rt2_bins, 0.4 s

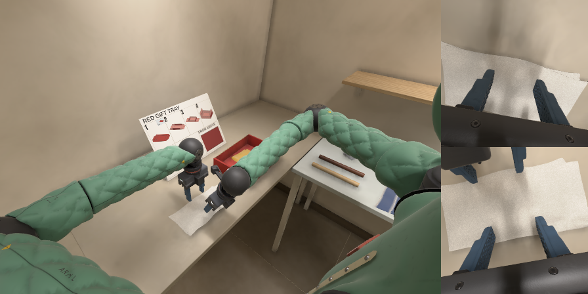R 584 9 54, 44 7 -89, 18 -98 1, 58. L 671 36 51, -6 -1 -100, 17 -99 0, 56. Base. Camera 150 326 701, 64 -50 -58, -60 -80 3

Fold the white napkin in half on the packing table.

0 129 131 105 129 128 127 113 126 125 105 128 128 128 124 128 128 128
